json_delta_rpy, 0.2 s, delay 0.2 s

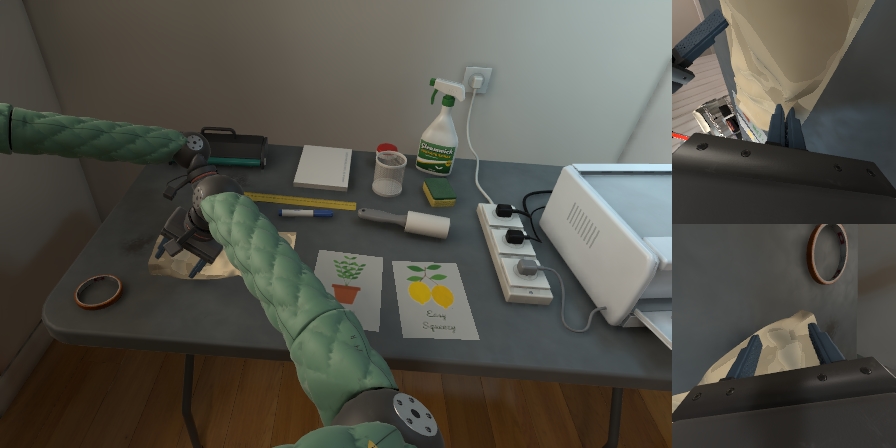R 568 367 44, -32 42 -85, -52 67 53, 65. L 716 418 19, -5 -76 -64, 50 54 -68, 2. Camera 348 -307 685, 55 55 -63, 74 -67 6

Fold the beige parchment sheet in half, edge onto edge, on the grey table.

{"right": {"position": {"x": -0.7, "y": 0.6, "z": -4.3}, "rotation": {"roll": -1.4, "pitch": -1.4, "yaw": 0.0}}, "left": {"grip": 0.00}}
